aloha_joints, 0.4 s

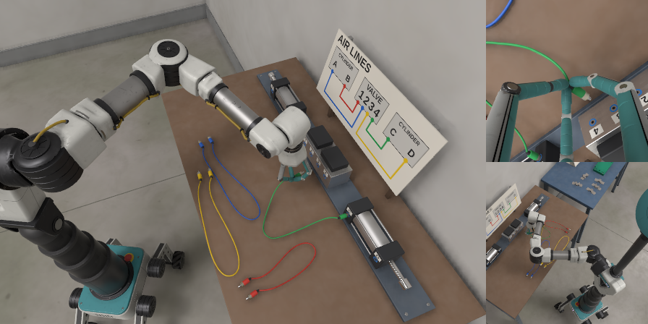R joints 93 24 101 105 100 77 93, 252 -754 73, 9 -10 -99, 72 -69 13, 2, tips 0 -4 199, 9 5 199, -7 3 199. Torso joints 397. Base. Camera -313 -689 968, 56 10 -82, 11 -99 -4
[1.615, 0.411, 1.763, 1.835, 1.742, 1.344, 1.629, 0.01, 0.000, -0.004, 0.199, 0.009, 0.005, 0.199, -0.007, 0.003, 0.199, 0.397, 0.000, 0.000, 0.000]

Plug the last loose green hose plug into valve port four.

[1.583, 0.496, 1.798, 1.676, 1.758, 1.262, 1.936, 0.00, 0.000, 0.002, 0.197, 0.000, 0.001, 0.196, 0.000, 0.000, 0.196, 0.397, 0.000, 0.000, 0.000]
